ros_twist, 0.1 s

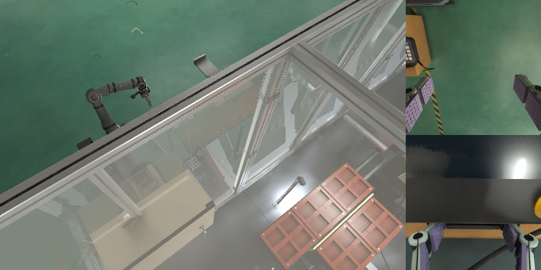R 500 -397 312, 0 -25 -97, 100 -1 0, 67. L 401 338 858, 0 0 -100, 0 100 0, 106. Camera 52 -923 2480, 28 41 -87, 81 -59 -1

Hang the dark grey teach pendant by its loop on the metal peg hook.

right_twist: {linear: {x: 0.057, y: 0.031, z: 0.096}, angular: {x: -0.33, y: -0.22, z: 0.18}}
right_gripper: {position: 0.058}
left_twist: {linear: {x: 0.000, y: 0.000, z: 0.000}, angular: {x: 0.00, y: 0.00, z: 0.00}}
left_gripper: {position: 0.106}
